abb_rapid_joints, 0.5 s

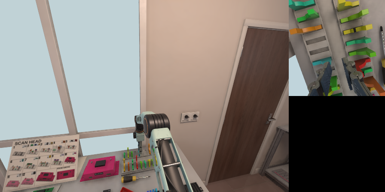R joints -1 53 3 68 -3 60 95, 653 30 107, -1 0 -100, -100 0 1, 27. Torso joints 454. Base. Camera 12 117 758, 94 -18 -28, -19 -98 0
MoveAbsJ [-0.9,53.3,3.4,67.6,-3.2,60.0,94.5], vmax, fine, tool0;
g_MoveTo 27.3;
Set_torso [454.0];
Set_base [0.0,0.0,0.0];

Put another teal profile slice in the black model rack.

MoveAbsJ [-1.6,59.9,3.0,60.3,-3.1,59.9,94.6], vmax, fine, tool0;
